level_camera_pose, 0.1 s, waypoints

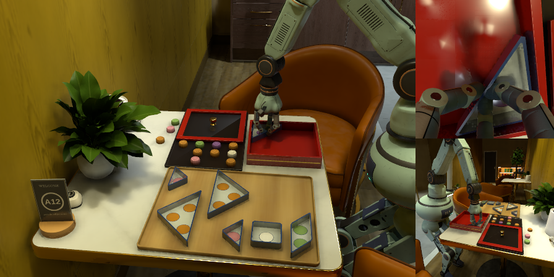R 193 757 1342, 0 100 0, -60 0 80, 0, tips 0 -9 146, 5 4 145, -5 4 145. Base. Camera 1538, -1 50 86, 100 2 0
R548689586500600500440500580000t500500500i500500500m500500500 B500500500

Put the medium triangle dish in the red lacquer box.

R548690586500600500439500580022t500521487i475484479m524484479 B499500500
